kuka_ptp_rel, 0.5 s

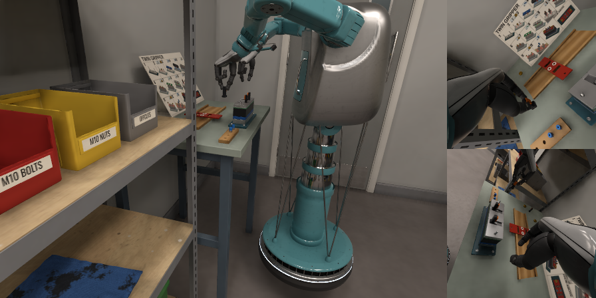R joints 112 66 -116 139 67 -45 33, 366 -165 1021, 0 1 -100, 66 75 0, 15, tips 15 26 124, 15 68 125, 6 43 74. L joints 117 44 -117 133 54 -64 84, 430 138 1030, 1 4 -100, -96 26 0, 1, tips 15 -35 124, 16 -57 126, 6 -45 63. Torso joints 344. Base. Camera 294 1220 1210, 11 -92 -37, -99 -13 3

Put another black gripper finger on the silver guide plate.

R: PTP_REL {A1 1.15, A2 0.82, A3 2.46, A4 0.80, A5 3.11, A6 -1.88, A7 -1.18}
R: GRIP(14.7)
L: PTP_REL {A1 4.84, A2 -0.79, A3 -0.51, A4 -2.19, A5 10.53, A6 13.33, A7 -22.11}
L: GRIP(0.0)
SET_torso({t1 -12.8})
